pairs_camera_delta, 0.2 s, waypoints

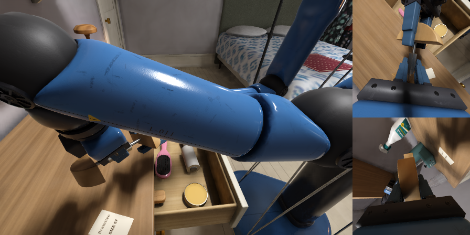R -82 50 372, -73 41 -55, 33 91 25, 38. L -121 66 334, 0 51 86, 66 65 -38, 21. Camera 560, 1 -79 -61

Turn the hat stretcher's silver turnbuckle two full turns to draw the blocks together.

R: position x=-1 y=+0 z=-1 rotation rx=+1.9 ry=-1.0 rz=+1.4 grip=-14 | L: position x=+0 y=-1 z=+0 rotation rx=-0.2 ry=+0.2 rz=-0.2 grip=+13
